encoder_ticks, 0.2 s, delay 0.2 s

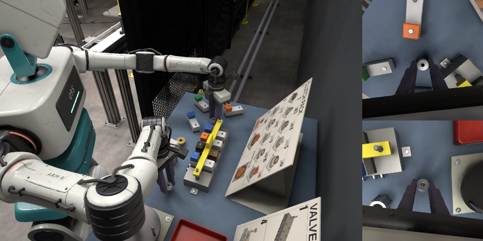R joints 101 31 -113 117 88 -74 -52, 389 -124 884, 6 -7 -100, -69 -72 1, 29. L joints 72 18 -61 52 -118 97 52, 612 197 877, 0 0 -100, 40 -91 0, 29. Torso joints 368. Base. Camera 422 -597 1606, 4 74 -67, 99 -9 -4
3203,2400,767,3374,3045,1201,1458,29,2870,2255,1349,2639,710,3146,2636,29,368,0,0,2048

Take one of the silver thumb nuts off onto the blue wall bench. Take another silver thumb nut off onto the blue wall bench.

3209,2114,661,3417,2859,999,1819,19,2870,2255,1350,2640,710,3146,2637,0,368,0,0,2048
